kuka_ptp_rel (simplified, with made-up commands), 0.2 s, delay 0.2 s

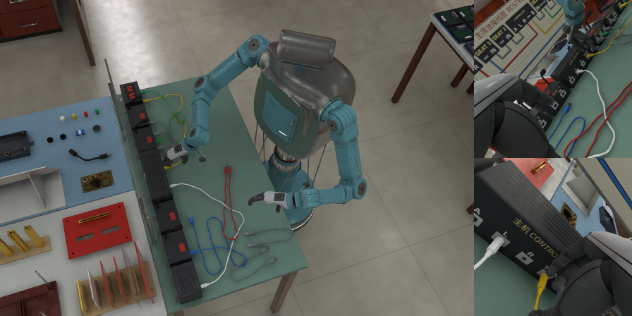R joints 52 22 -59 88 11 -96 74, 552 -181 86, -5 -11 -99, 88 -48 1, 43, tips 15 15 125, 21 79 126, 4 67 126. L joints 7 36 10 122 73 -77 -32, 422 255 183, 19 -23 -96, -61 73 -29, 96, tips 15 12 123, 21 -106 124, 4 -106 125. Torso joints 348. Base. Camera 1080 770 1795, -37 -40 -84, -77 63 4

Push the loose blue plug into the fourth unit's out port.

R: PTP_REL {A1 0.05, A2 -0.19, A3 -0.03, A4 -0.21, A5 -0.14, A6 -0.27, A7 0.25}
R: GRIP(23.8)
R: SET_thumb({thumb_x 0.5, thumb_y 5.7, thumb_z -0.9})
R: SET_index({index_x 0.0, index_y -4.6, index_z -1.0})
R: SET_middle({middle_x 0.0, middle_y -1.4, middle_z -1.0})
